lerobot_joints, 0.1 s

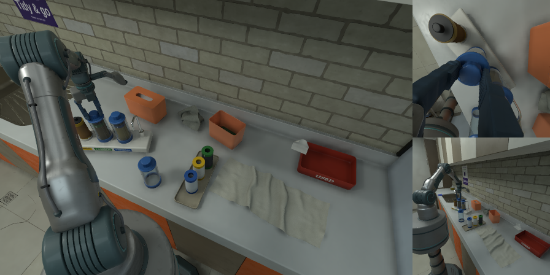R joints -54 50 76 0 54 169, 421 540 207, 0 0 -100, 91 -42 0, 40. Torso joints 391. Base. Camera 49 -263 901, 56 33 -76, 53 -85 1
{"j1.pos": -54.2, "j2.pos": 50.2, "j3.pos": 75.9, "j4.pos": -0.3, "j5.pos": 53.8, "j6.pos": 169.3, "grip.pos": 45, "t1.pos": 390.7, "forward.pos": 0.0, "left.pos": 0.0, "turn_left.pos": 0.0}

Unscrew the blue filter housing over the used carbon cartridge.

{"j1.pos": -54.2, "j2.pos": 50.3, "j3.pos": 75.6, "j4.pos": -0.3, "j5.pos": 54.1, "j6.pos": 167.8, "grip.pos": 34, "t1.pos": 390.7, "forward.pos": 0.1, "left.pos": -0.1, "turn_left.pos": 0.0}
